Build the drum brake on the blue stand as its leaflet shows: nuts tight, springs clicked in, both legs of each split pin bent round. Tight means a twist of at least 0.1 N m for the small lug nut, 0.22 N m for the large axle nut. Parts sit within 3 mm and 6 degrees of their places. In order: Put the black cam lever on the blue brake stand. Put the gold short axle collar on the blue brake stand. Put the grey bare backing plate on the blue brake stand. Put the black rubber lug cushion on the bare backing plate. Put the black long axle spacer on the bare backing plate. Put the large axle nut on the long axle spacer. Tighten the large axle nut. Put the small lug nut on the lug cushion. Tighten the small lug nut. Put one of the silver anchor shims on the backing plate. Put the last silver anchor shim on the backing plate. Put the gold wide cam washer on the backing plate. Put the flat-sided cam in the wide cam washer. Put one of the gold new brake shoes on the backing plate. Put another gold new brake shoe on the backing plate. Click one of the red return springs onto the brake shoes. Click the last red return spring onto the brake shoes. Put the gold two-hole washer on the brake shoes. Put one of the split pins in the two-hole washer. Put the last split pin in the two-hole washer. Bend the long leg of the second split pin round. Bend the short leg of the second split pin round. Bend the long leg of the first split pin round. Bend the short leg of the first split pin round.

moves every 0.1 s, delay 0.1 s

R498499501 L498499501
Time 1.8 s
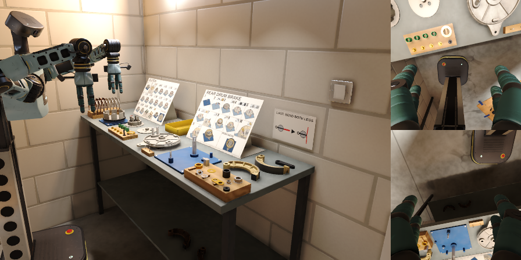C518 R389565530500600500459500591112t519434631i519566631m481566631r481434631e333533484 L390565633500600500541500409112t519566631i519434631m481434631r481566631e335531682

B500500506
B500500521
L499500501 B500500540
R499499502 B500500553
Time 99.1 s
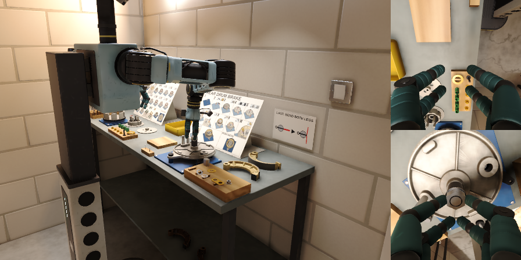C518 R490609572490599498511499401022t519481631i519520631m481509628r481491628e519532503 L421587631500600500419500441032t519524631i519476631m481476631r481523631e345524632

hold
hold
R501499500500508500500
R501499501500518500500
R501500504500537500500
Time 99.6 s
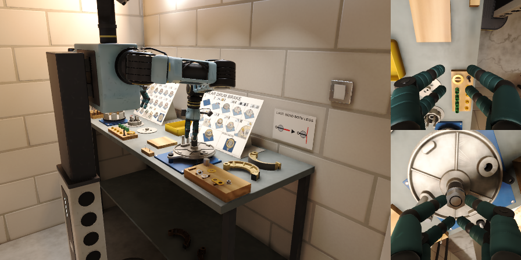C518 R490609572490599499501499400022t518481631i519519631m481509628r481491628e519532503 L421587631500600500419500441032t519524631i519476631m481476631r481523631e345524632

R502500506500554500500
R504500507500567500500e501500497
R506499507500573500500t500507498i500489496m500499499
R508499506500575500500
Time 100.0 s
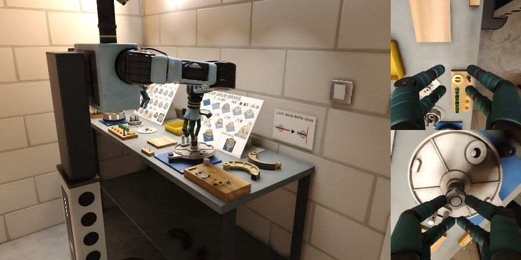C518 R491609575491599505436499423022t518481631i519520631m481508628r481491628e519533502 L421587631500600500419500441032t519524631i519476631m481476631r481523631e345524632

R509500505500575500500
R510500502500575500500r500501500
R511500500500575500500i500488496r500501499e500502499
R511500498500575500500
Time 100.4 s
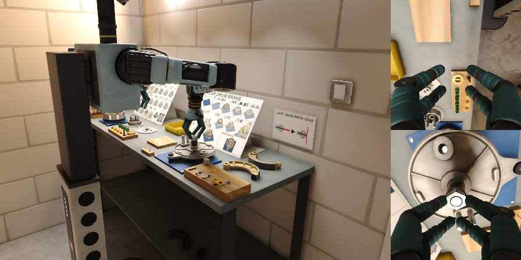C518 R494609576497600509401499484022t518481631i519520631m481508627r481492628e519534501 L421587631500600500419500441032t519524631i519476631m481476631r481523631e345524632

R511500496500575499500
R510500494500575499500
R509499492500575499500e499505501
R507499491500574500500t501507498i499486495m500499500r500501500e499505501
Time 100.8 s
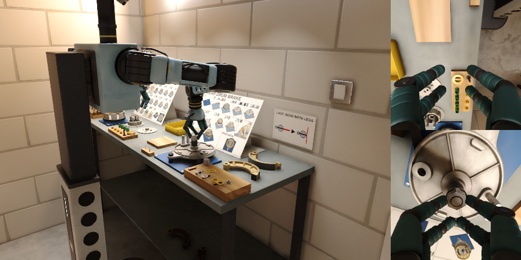C518 R497609575505600508421499561022t518482631i519520631m481508627r481492627e519535500 L421587631500600500419500441032t519524631i519476631m481476631r481523631e345524632

R505500490500574500500i499486495e498506503
R503500489500574500500i499486495e498507502
R501500488500575499500i499487496e498508501
R499499488500575499500t500506498i499487496r500499500e497509503
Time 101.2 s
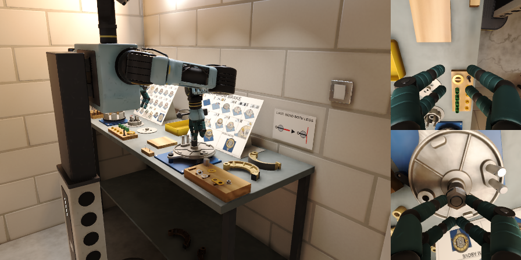C518 R499609572509600501490500600022t519482631i519520631m481508628r481492628e518537501 L421587631500600500419500441032t519524631i519476631m481476631r481523631e345524632

R497500489500575499500i499488496m500501500e497510502
R495500490500575500500i499488496e497511501
R493500491500574500500i499488496e497512500
R492500492500574500500t500508498i499487496m500499500r500501500e497512500
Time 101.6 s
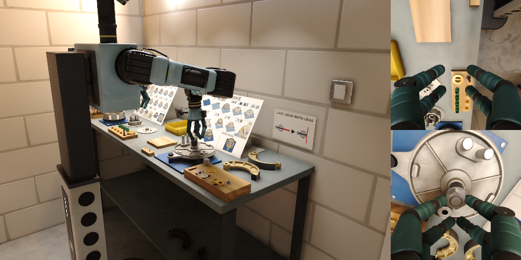C518 R497609569507600493574500568022t519481631i519520631m481508628r481492628e518541501 L421587631500600500419500441032t519524631i519476631m481476631r481523631e345524632

R491500494500574499500i499486495m500497499r500503499e497511500
R490500496500575499500t500509497
R490500498500575499500i499486495
R490500500500575500500t500508498i499487496m500499500r500501500
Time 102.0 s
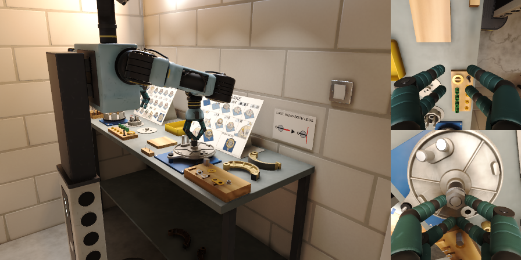C518 R495609568501599490600499503022t518481631i519519631m481507627r481493627e517545501 L421587631500600500419500441032t519524631i519476631m481476631r481523631e345524632

R490500502500573500500i499488496m500501500r500499500
R492500503500566500500i499488496e497511497
R494500503500554500500t500507498i499489496r500499500e498507498
R496500502500536500500i499489496
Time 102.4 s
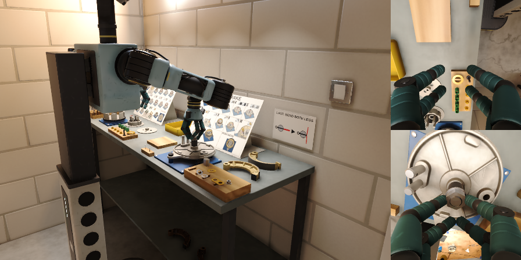C518 R492609569494599492576499435022t518481631i519519631m481508627r481492627e515549500 L421587631500600500419500441032t519524631i519476631m481476631r481523631e345524632

Ri499489497
Ri499489496
Ri499488496
hold
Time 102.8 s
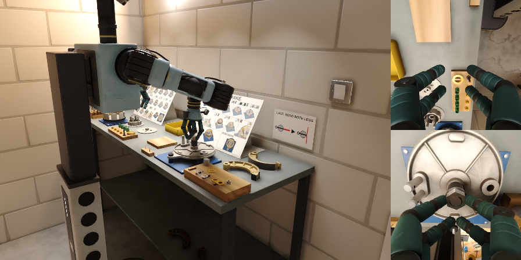C518 R491609569492599493564499423022t518481631i519519631m481508627r481492627e515549499 L421587631500600500419500441032t519524631i519476631m481476631r481523631e345524632

hold
R501500498500499500500t500504499i499494498
R501500498500495500500t500501500i500501500
R502500497500483500500t500498500i500502500m500502500r500498500
R504500495501470499500t500496500i500504500m500505500r500495500
R506500494501453500500t500492500i500508500m500512502r500488502
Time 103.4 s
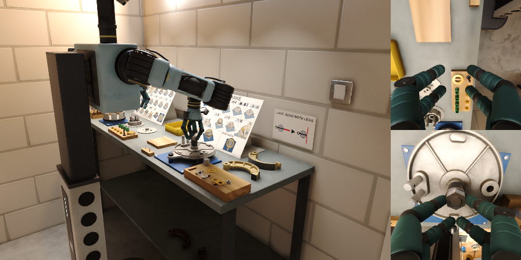C518 R492609569493599492574499433027t518479632i519522631m481510627r481490628e516549500 L421587631500600500419500441032t519524631i519476631m481476631r481523631e345524632

R507500494501441500500i500506500m500514502r500487502
R508500495501433500500t500497500i500503501m500512503r500488503e504486503
R509499497501429500500i500500501m500508502r500492502
R510499499501428501500i500499500m500505501
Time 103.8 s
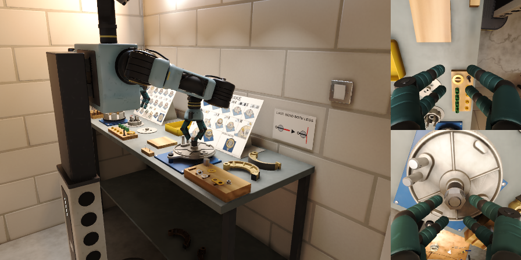C518 R494610568499600491599500485038t518473632i519527631m481522630r481478630e517545500 L421587631500600500419500441032t519524631i519476631m481476631r481523631e345524632

R510499501500428501500m500503501r500497501
R510500503500428501500
R509500505500427500500e502488504
R507500506500427500500e502488503
